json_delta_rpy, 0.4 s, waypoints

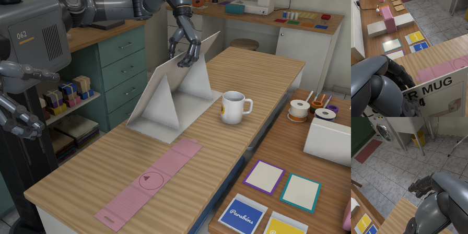R 448 -347 333, 68 47 -56, 25 -87 -42, 96, tips 17 -13 122, 29 106 124, 6 107 125, -18 107 121. L 541 131 249, -38 -34 -86, -92 20 32, 24, tips 17 -29 123, 25 -67 124, 6 -71 124, -15 -71 121. Camera 855 -725 616, -29 79 -54, 94 35 0

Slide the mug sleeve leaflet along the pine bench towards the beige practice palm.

{"right": {"position": {"x": -0.1, "y": 0.0, "z": 0.1}}, "left": {"position": {"x": 0.0, "y": 0.0, "z": 0.1}, "grip": 0.16, "thumb": {"thumb_x": -0.3, "thumb_y": -3.1, "thumb_z": 0.7}, "index": {"index_x": -0.2, "index_y": 6.8, "index_z": 0.4}, "middle": {"middle_x": 0.0, "middle_y": 7.0, "middle_z": -0.2}, "ring": {"ring_x": 0.3, "ring_y": 8.7, "ring_z": 0.0}}}
